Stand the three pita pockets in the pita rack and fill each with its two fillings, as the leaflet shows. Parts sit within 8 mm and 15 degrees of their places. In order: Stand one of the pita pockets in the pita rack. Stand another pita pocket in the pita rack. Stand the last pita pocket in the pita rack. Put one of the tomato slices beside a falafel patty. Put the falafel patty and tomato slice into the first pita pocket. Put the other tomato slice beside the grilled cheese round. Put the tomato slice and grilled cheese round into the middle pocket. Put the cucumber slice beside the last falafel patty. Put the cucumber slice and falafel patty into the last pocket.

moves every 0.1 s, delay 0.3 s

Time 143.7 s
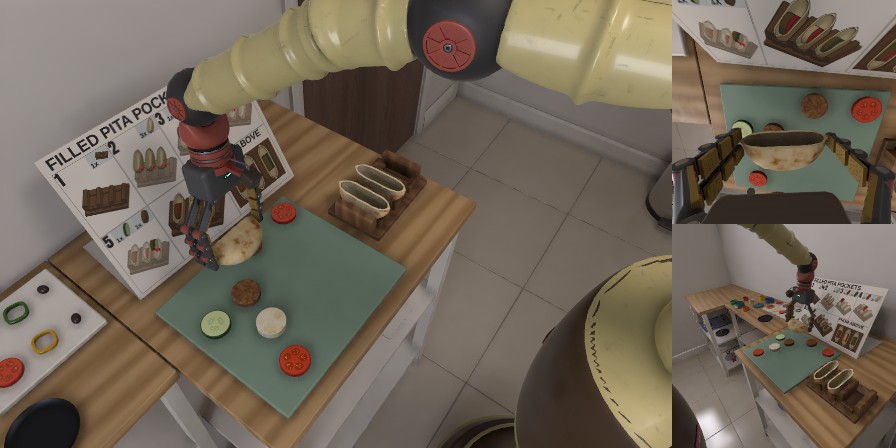C551 R456679389504598481552514584122e531558359

R536484514498490512500
R534487516498490512500
R533489517498490513500
R532490518498490513500
R531491518498490513500
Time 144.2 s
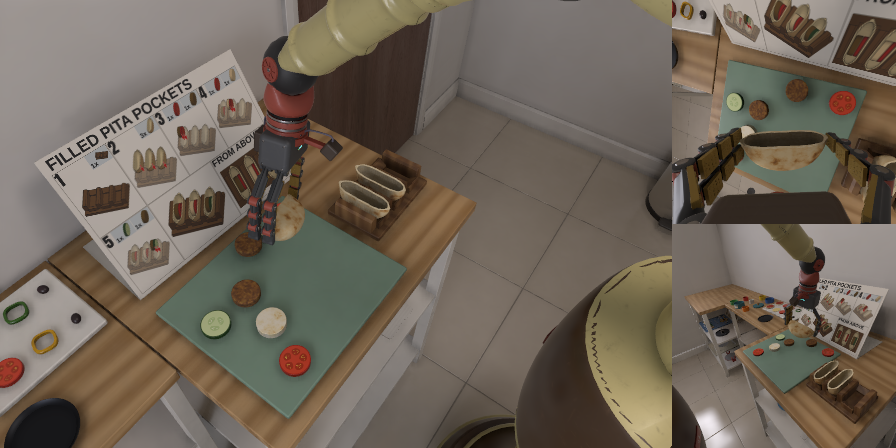C551 R475672397484596478531526591122e551541362

R530494518498490513500
R528496518499490513500
R527498519499490513500
R527498521498490513500
R528499522498490513500
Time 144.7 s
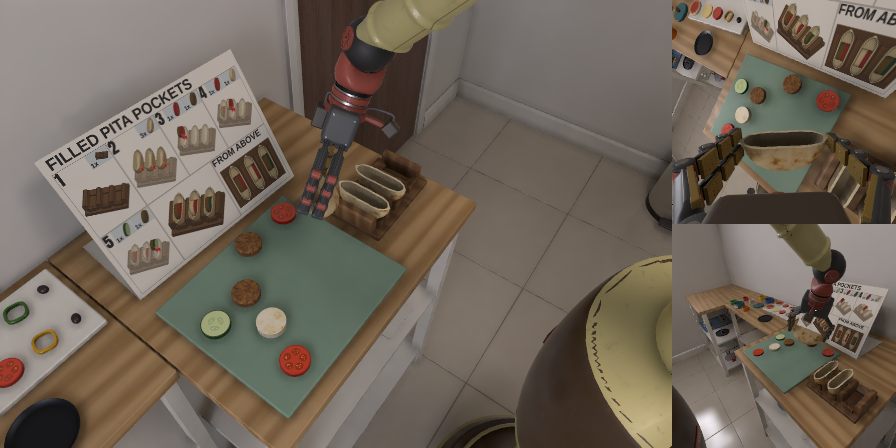C551 R490669405468590471509534594122e567536367

R527499524498491514500
R527500525498491514500
R527501525498490513500
R525500525499490513500
R524501524499490513500
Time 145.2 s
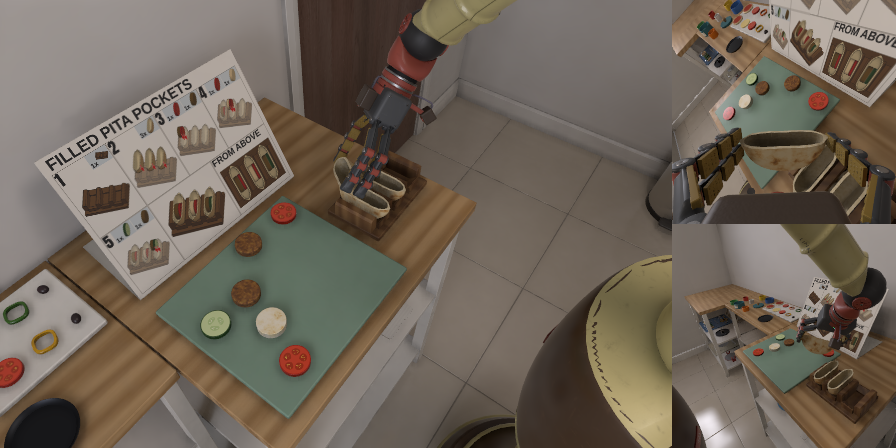C551 R505669418452578460481535592122e578542377

R523501523498491514500
R522501523498491514500
R520501523499491513500
R518500521499490513500
R516500519498490513500
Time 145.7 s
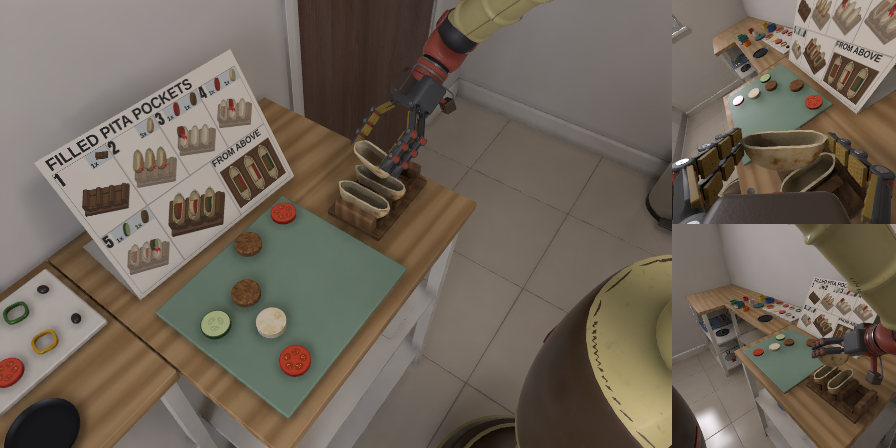C551 R516669430444565449458531585122e586554392

R514501517498491514500
R513502515498491514500
R511503512498491514500
R508503509498491513500
R505503506499491512500
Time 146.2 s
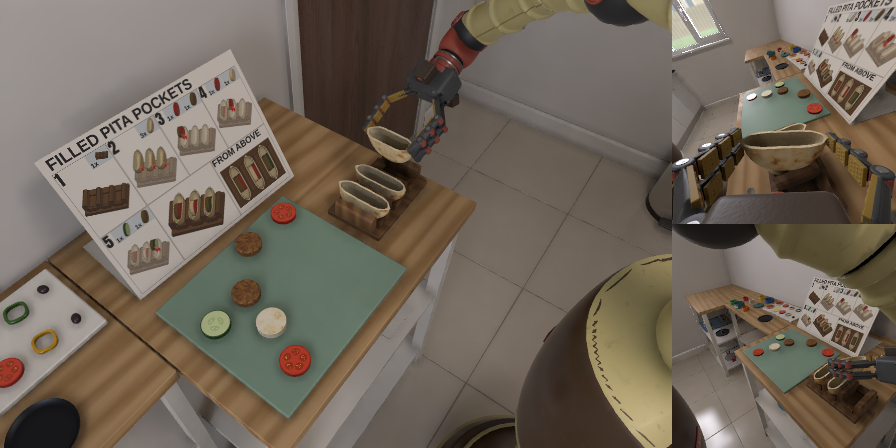C551 R526670443440547435435519574122e591572405

R504508504499493511500
R504515503499494509500e498544513
R503517501499496507500
R502514500499497505500
R501505500500498503500
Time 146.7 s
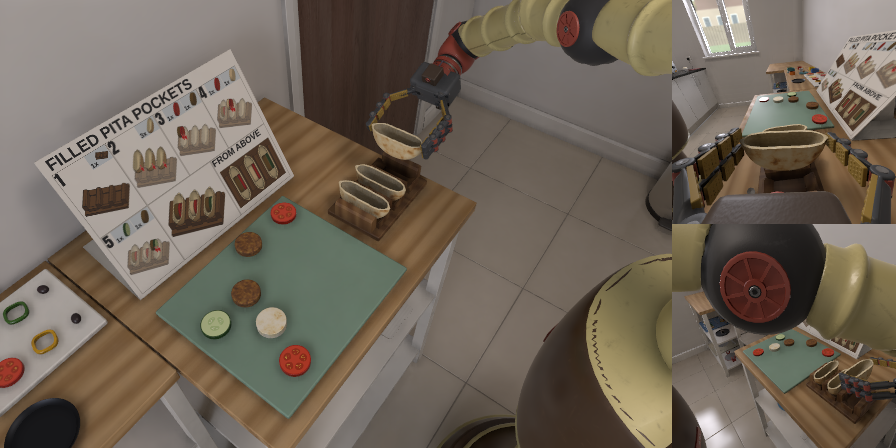C551 R530674448443532425422505562122e592592413

hold
hold
R499498498
hold
hold
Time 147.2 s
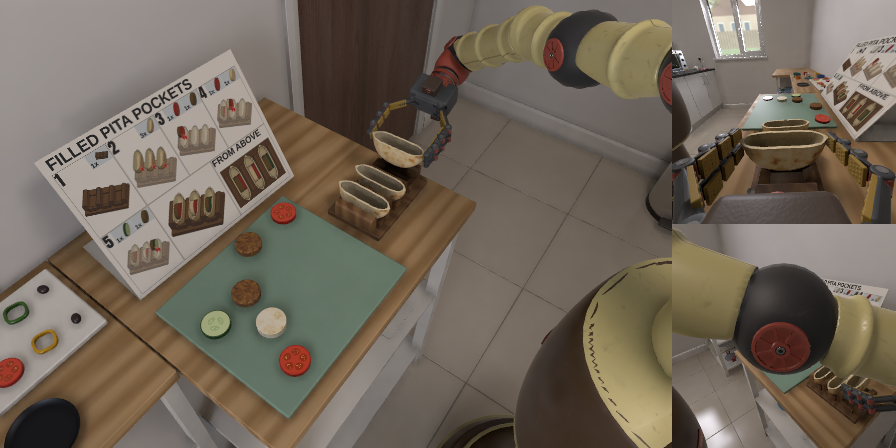C551 R531680448444528422419501558122e592603416

hold
R498498498
R498499497
hold
R500498498
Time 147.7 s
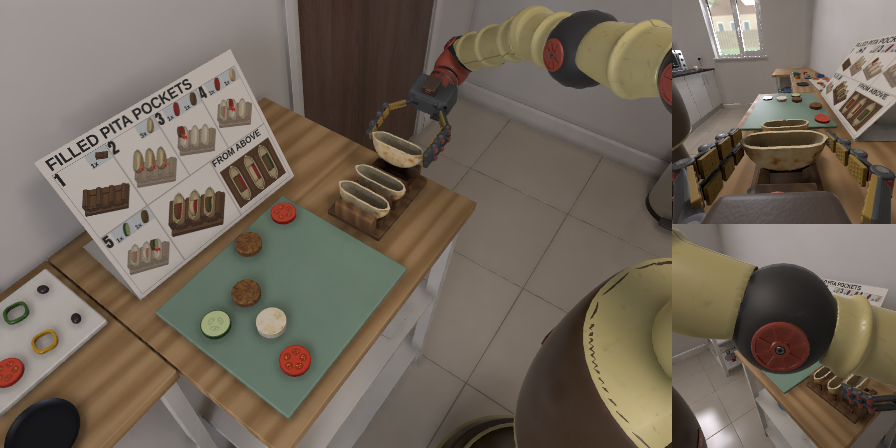C551 R531680448444528422419501558122e592603416

hold
hold
R500501499
R501505499
R501510499
R501513499
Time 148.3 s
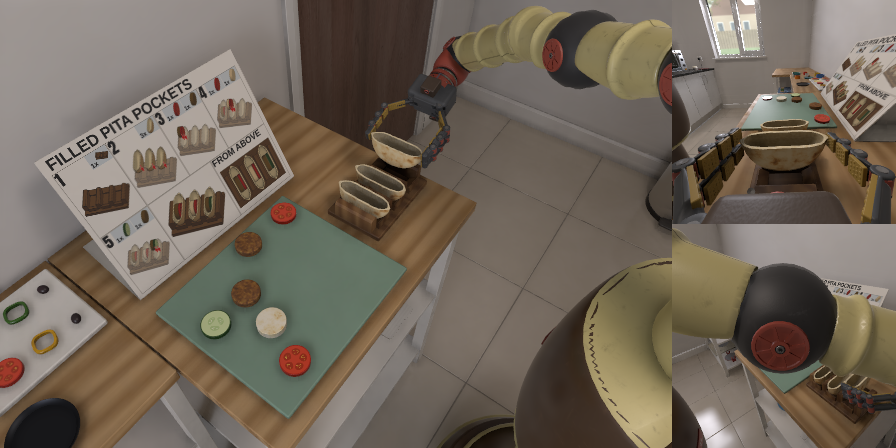C551 R530680448444528422419501558122e591603416

R501514499
R500512499
R500511498
R500510497
R500507498
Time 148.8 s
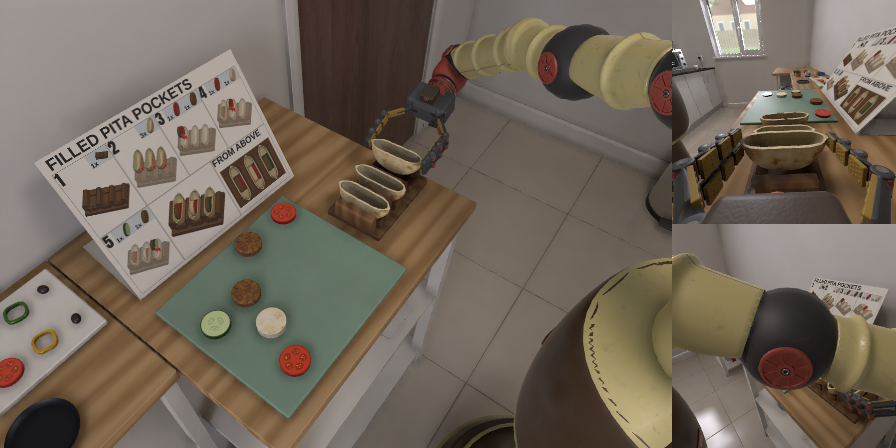C551 R531686449445528422418501558122e591610416

R500504498
R500501498
R500500497
hold
hold
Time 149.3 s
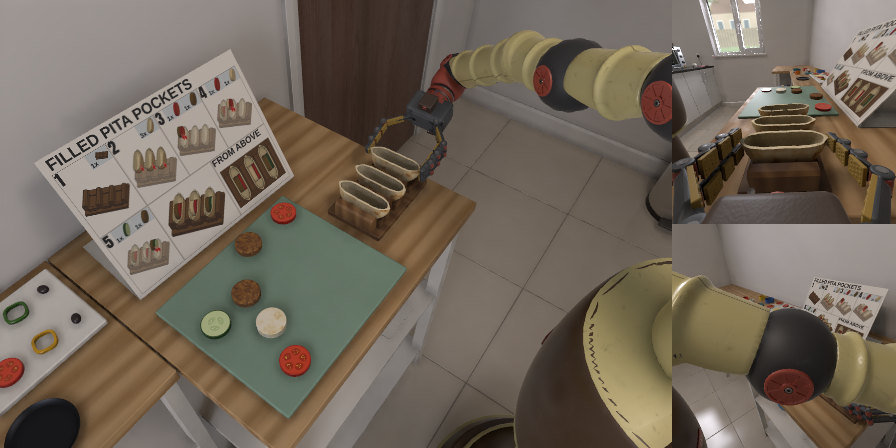C551 R531691449444528422419501558122e591615416

hold
hold
hold
R500497498
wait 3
R501498498500500500514
hold
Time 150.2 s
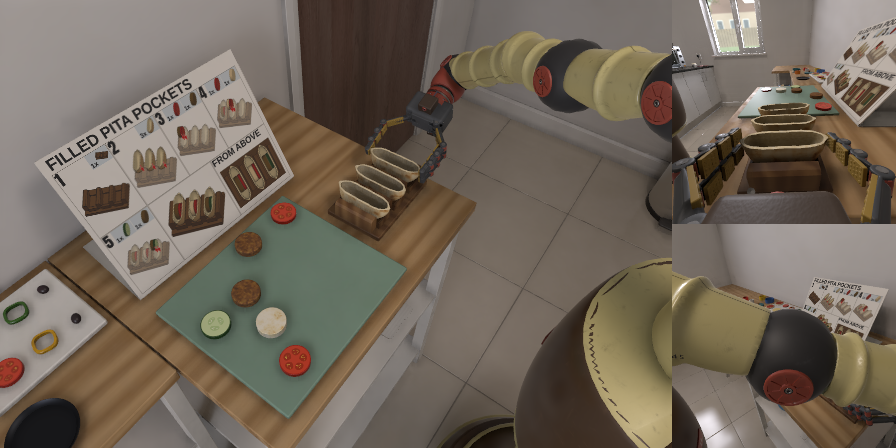C551 R531692449444528422419501558122e591615416

hold
hold
hold
hold
hold
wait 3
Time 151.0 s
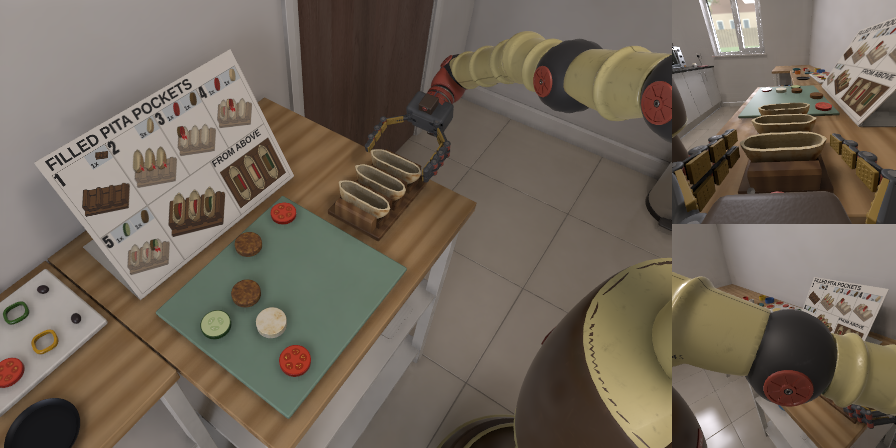C551 R531692449444528422419501558132e592615416

R501490499
R502482500
R503473502
R503471502
R502472501501502497500
R500477499502503493493
R496479496503505489500
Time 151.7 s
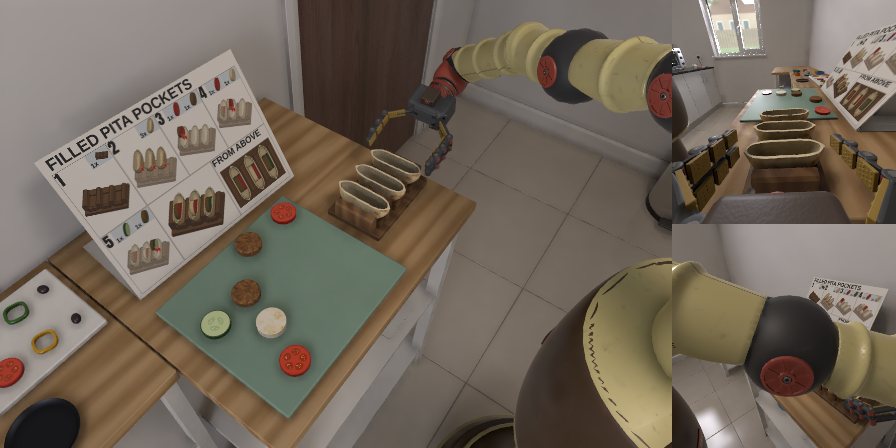C551 R531686449444528422419501558132e592609417

R493482493503506486489
R490484491504507485500
R488486489504507484485
R487486487504507484500
R485487486504506484495
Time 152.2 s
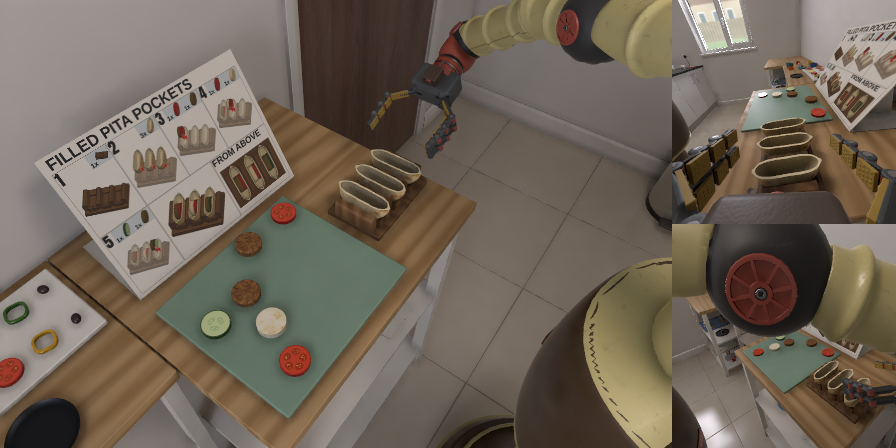C551 R530675449443538427424510565132e592589414

R484487486504506484500
R482488485504507484496
R482489485504507484500
R482490485504507484497
R483492486504507485500
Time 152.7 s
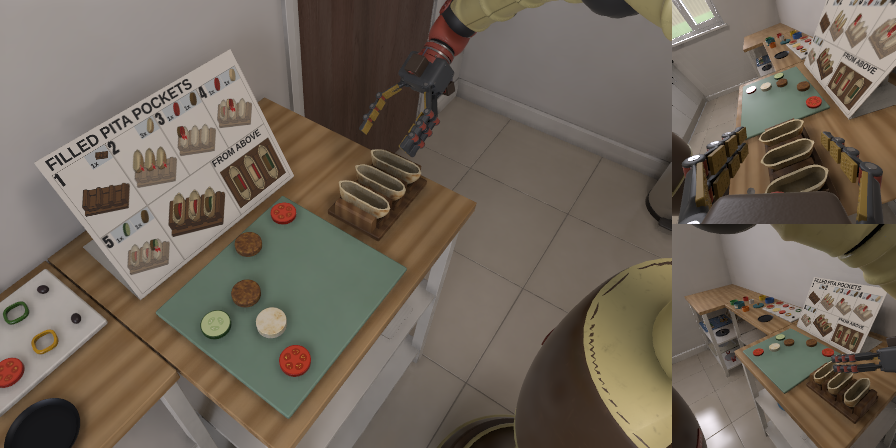C551 R523669443448559438439525575112e587567404

R485493486504507485496
R486495487503508485500
R487497489503509486500
R488498490502511488500
R488499490501514491496
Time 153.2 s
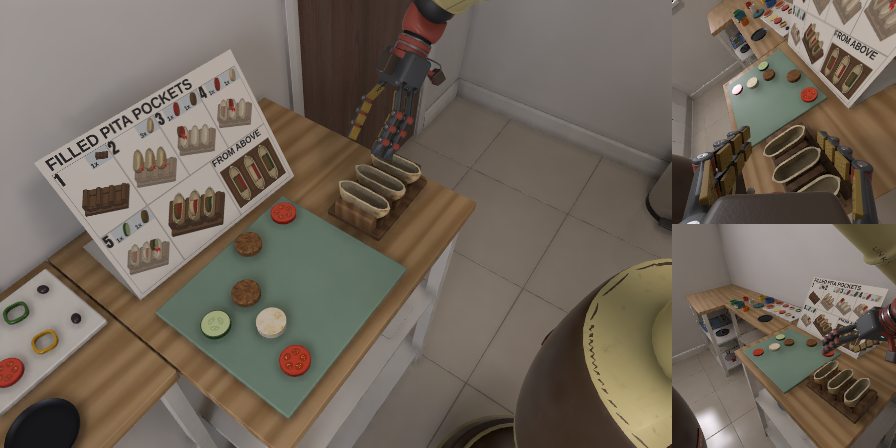C551 R514665436460576449458534584099e580552392

R488498491501516493500e495496487
R489498491501516494500
R488499492501516494500
R487499493501516494496
R487501494501516493500
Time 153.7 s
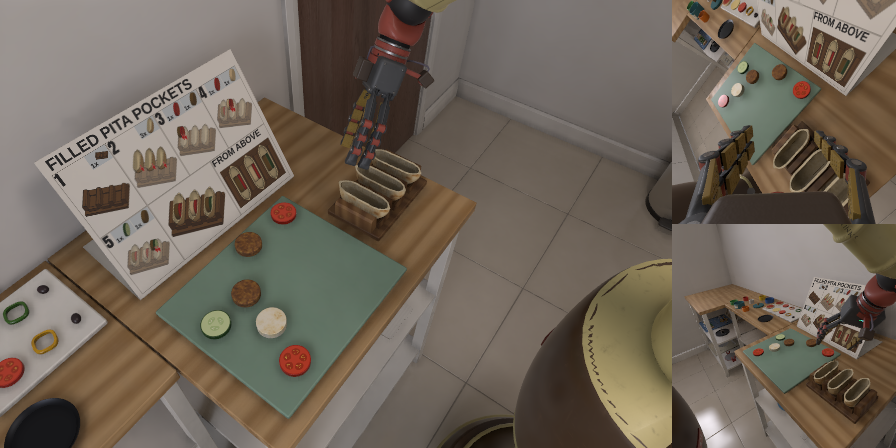C551 R507665431466584458483538591095e576545384

R488501493500516493500
R488500494501516494500
R489502494501515494496
R488502495501515494500
R487503495501516493500
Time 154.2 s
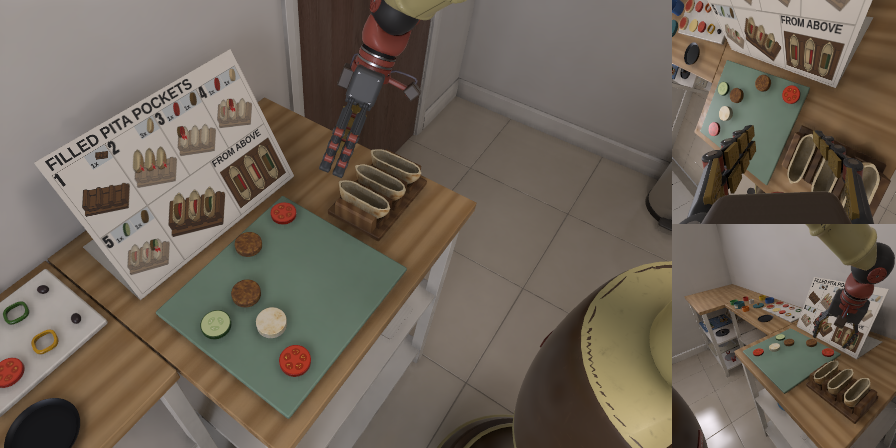C551 R500666428466590471519536591091e573541377

R487503496501516493500
R487504496501516494496
R488504497501516494500
R489505497501516493500
R488505497501516493500
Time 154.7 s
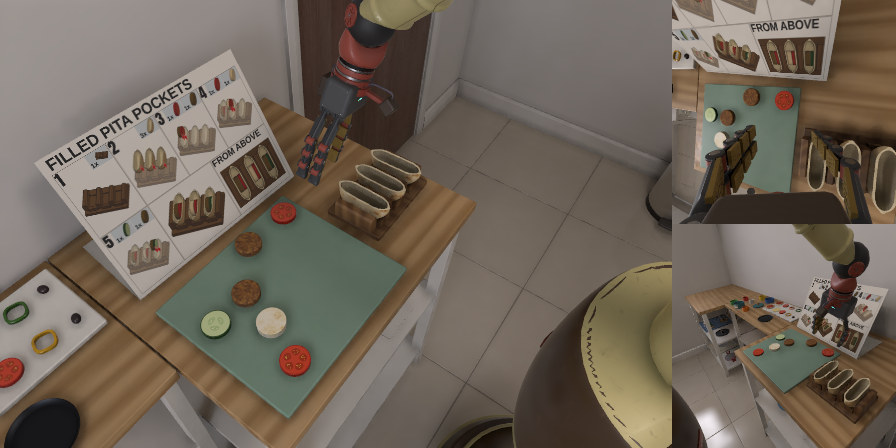C551 R493668425470594481546531583087e567539372

R487507497501516494496
R487508497501516494500
R487508498501516494500
R489509498501516493500
R489510499501516493496
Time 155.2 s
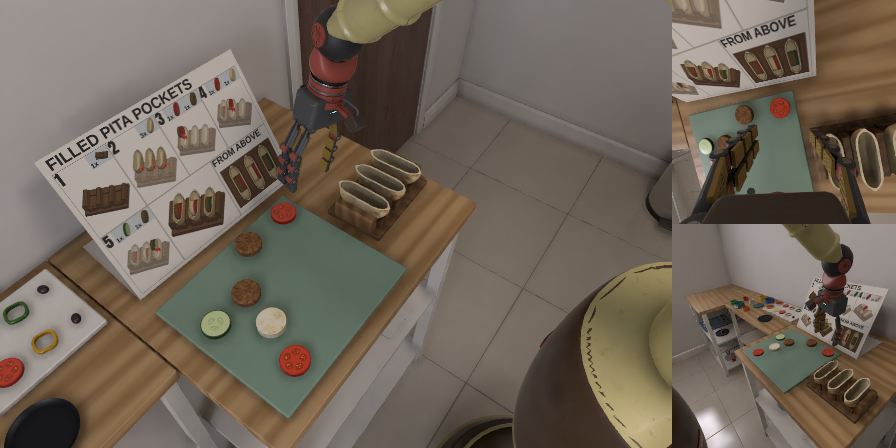C551 R485672423479597491574522564079e560541370

R489511499501516494500
R488511499501516494500
R489512500501516494500
R489513500501516494497
R492511500501513495500
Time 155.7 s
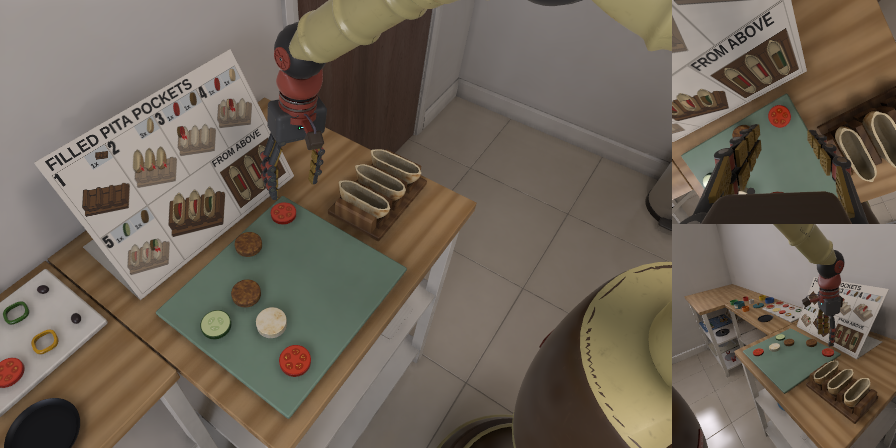C551 R478678423489599497591511540075e551547370

R495507500501509497500
R499502499
R501499499500501500500
hold
hold
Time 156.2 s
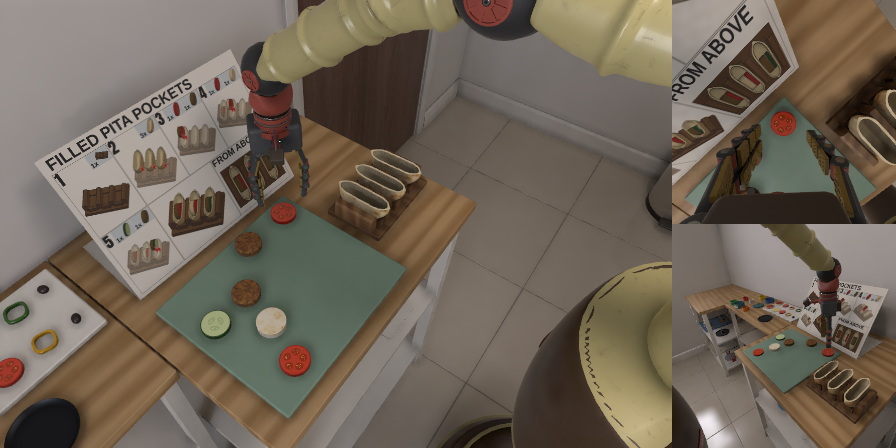C551 R473685423500600500599501516072e543555370

hold
hold
R502498501
hold
R502498501
hold
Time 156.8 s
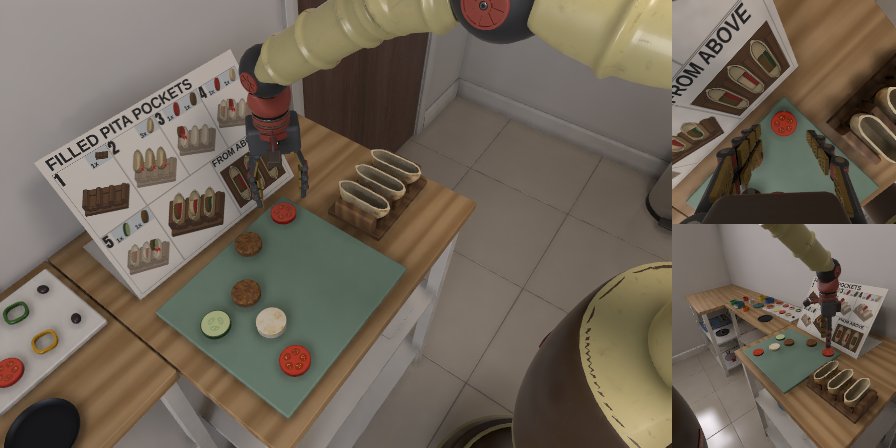C551 R472685423500600500599500515072e542556370

hold
hold
R501507500
R500515500
R500523500
R499522501
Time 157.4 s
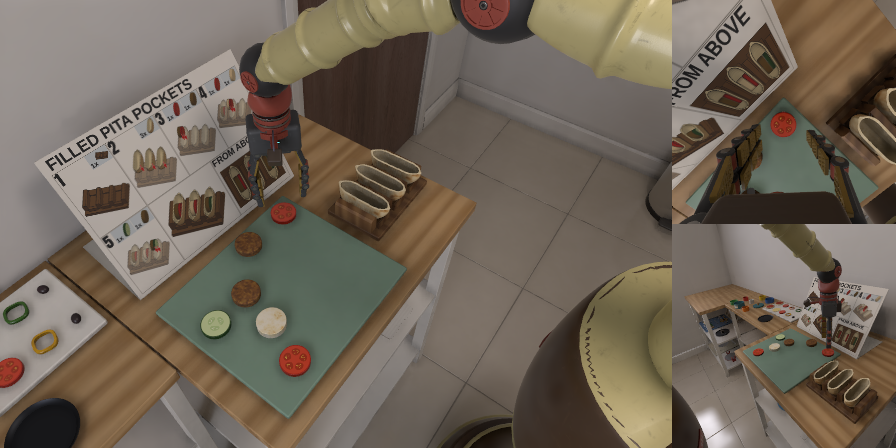C551 R473685423500600500599500515072e542556370

R501521500
R502515500
R502509500
R501503500
hold
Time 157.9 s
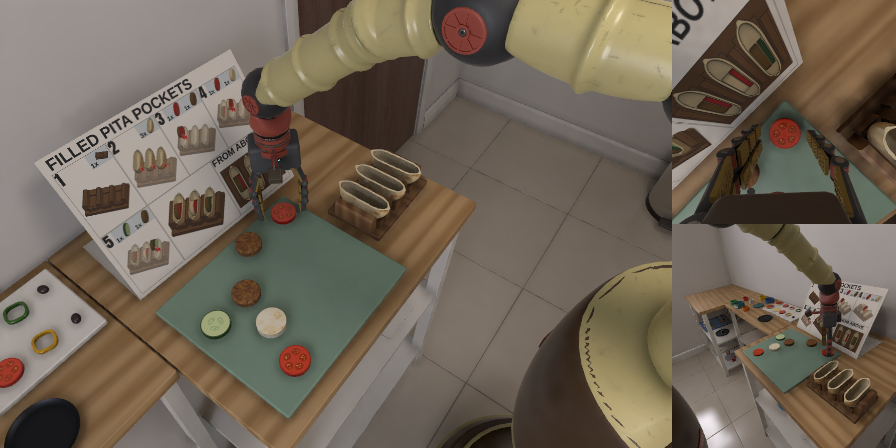C551 R472697424500600499599500515072e540564372

hold
hold
R502498500500500500476
hold
hold
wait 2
